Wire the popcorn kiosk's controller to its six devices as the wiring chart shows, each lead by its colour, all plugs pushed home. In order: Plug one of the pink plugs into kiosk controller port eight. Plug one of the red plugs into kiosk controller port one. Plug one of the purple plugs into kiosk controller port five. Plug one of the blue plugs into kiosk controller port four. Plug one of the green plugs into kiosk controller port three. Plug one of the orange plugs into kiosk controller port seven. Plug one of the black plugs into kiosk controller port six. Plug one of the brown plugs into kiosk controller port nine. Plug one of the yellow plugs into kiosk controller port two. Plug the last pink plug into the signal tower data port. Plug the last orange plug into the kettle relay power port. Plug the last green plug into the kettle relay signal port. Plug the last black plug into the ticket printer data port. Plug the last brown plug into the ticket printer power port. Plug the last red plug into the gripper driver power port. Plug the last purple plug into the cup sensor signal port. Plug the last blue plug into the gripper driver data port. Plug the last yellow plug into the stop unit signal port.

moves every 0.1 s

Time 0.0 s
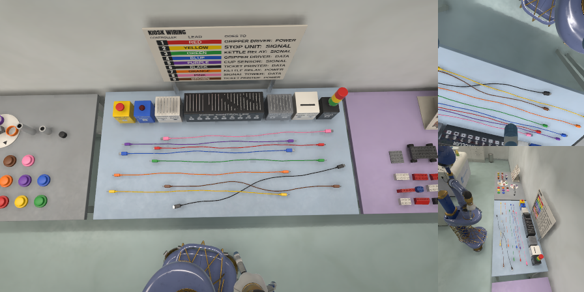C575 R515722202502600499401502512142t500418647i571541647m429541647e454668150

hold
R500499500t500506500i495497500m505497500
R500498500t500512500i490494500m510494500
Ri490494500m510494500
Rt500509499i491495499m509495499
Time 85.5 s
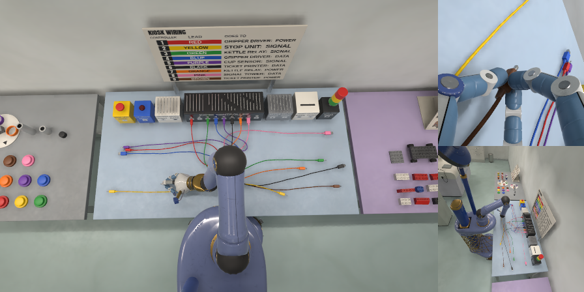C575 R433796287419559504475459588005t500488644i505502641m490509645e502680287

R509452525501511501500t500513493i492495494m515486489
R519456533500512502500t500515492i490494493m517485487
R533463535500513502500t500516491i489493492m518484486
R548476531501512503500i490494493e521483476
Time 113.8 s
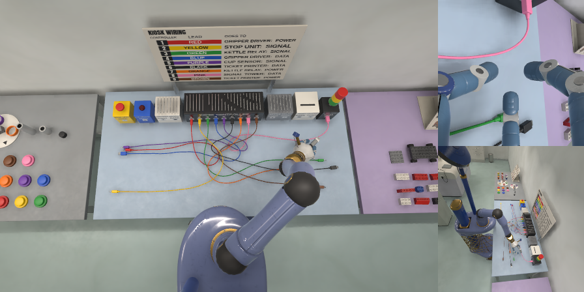C575 R602790334560556557580461454031t500477647i521512646m479512647e549680271

R470509474498529501500
R470510475498528501500
R470512476498528501500
R469512475498528502500
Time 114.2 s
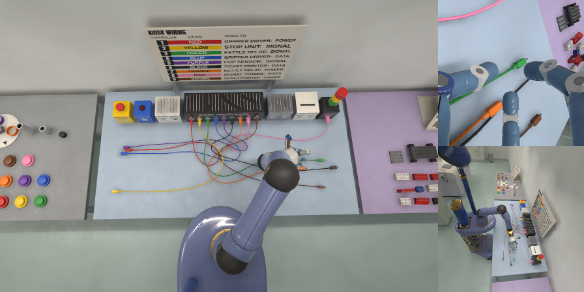C575 R590793319579557523551461424031t500477647i521512646m479512647e536681280

R474516478498525502500
R484526484498519502500
R493527491499512502500
R496516496499506501500
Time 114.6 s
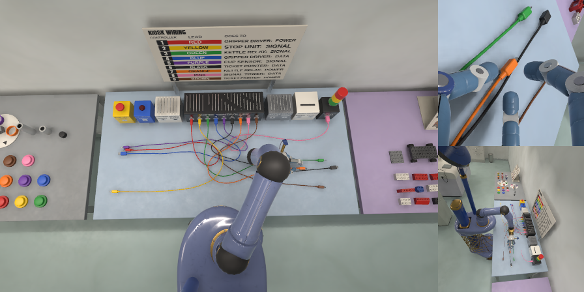C575 R584802310581559500529460413031t500477647i521512646m479512647e534688286

R497505499
hold
hold
hold
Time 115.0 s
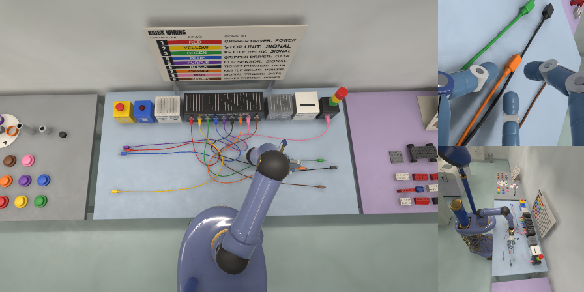C575 R583803310581559498527460413031t500477647i521512646m479512647e534689287

hold
R500501501
hold
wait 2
R514500496t500501500i499499500m502499500
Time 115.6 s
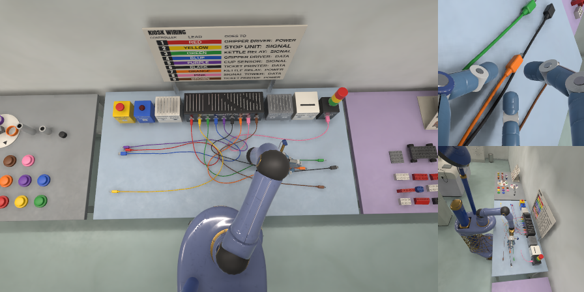C575 R583803310581559498527460413031t500477647i521512646m479512647e534689287

R527501494500499500500t500505499i494497498m506497498
R530502493t500501500i499499500m502499500e517501493
R523504494t500504499i495497498m505497498
R512508497t500498501i502501501m498501501
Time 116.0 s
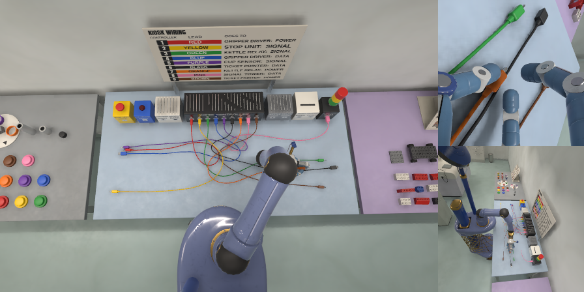C575 R594804308581559499528460413025t500479646i518510646m483510646e540690285

R504511499
R500507500
R500503501t500499500
R500500506
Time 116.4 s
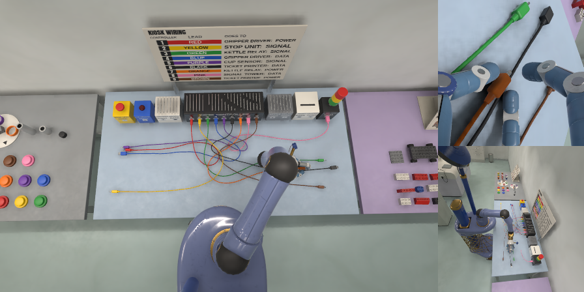C575 R596807308581559499528460413028t500478647i519511646m481511647e541693286

R500500511
R500500514
R500499514
R500499514
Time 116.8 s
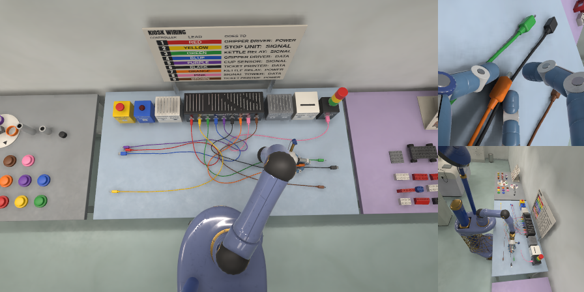C575 R596807312581559499528460413028t500478647i519511646m481511647e540694287

R500500513
R500500508
R500498502
R500492498
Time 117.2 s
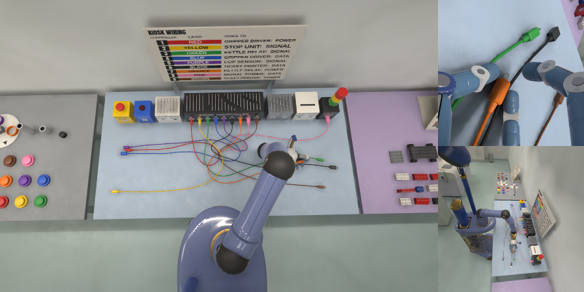C575 R596807316581559499528460413028t500478647i519511646m481511647e539695288

R497486496500499500500t500498500i502501500m498501500
R487487496500495500500
R477493496500491500500
R473498497500490500500
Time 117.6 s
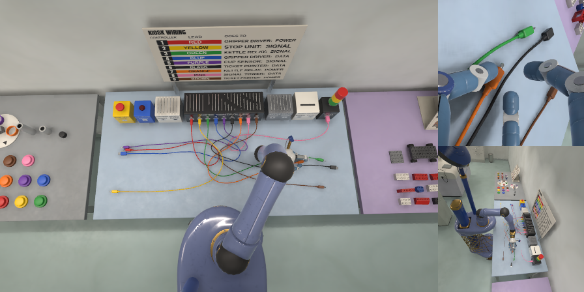C575 R590803315581559505535460415032t500476647i521512646m479512647e536689286

R476500497500490500500
R486502499
R495503500
R499503500
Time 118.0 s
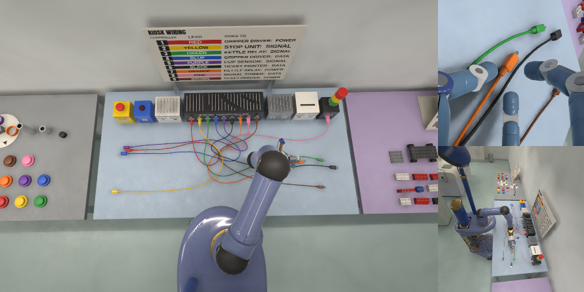C575 R583803315580559512542460419032t500476647i521512646m479512647e534688286

hold
hold
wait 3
R501499500
hold
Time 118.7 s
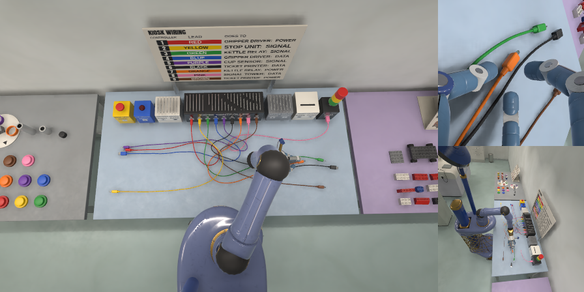C575 R583803315580559512542460418032t500476647i521512646m479512647e534688287

hold
hold
R514506500500497500500t500501499i499499499m502499499e512505497
R526513501500495500500t500505498i494497498m507496497
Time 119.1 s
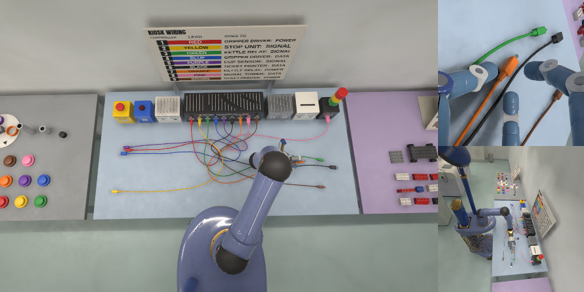C575 R588805315580559514544460420031t500477646i520511646m480512646e535689286

R525515501t500501500i499500500m502499500
R515513501500498500500t500504499i495497498m506497498
R506507501t500508497i490495496m509495496
R503505500t500498501i500500501m497499501
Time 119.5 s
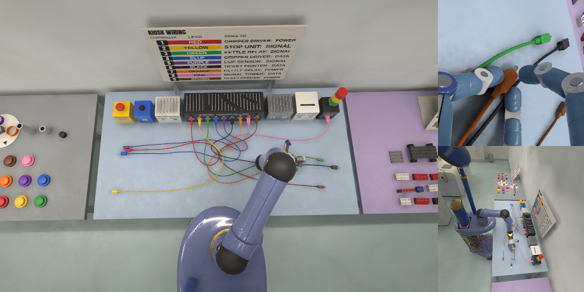C575 R593809316579559516546460421014t500484643i513508643m489509643e540693286

Rt500500501i497498500m501497500
Rt500504499i493496497m506494497
Rt500508497i486492492m510491494
Rt500508497m510491494
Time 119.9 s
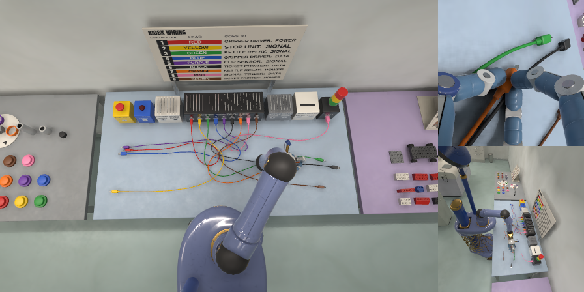C575 R593809316579559516546460421006t500486643i506503640m492509643e540694287

Rt500508497i493496496m510491494
R500501499i495497498
Rm510490494
Rt500508497
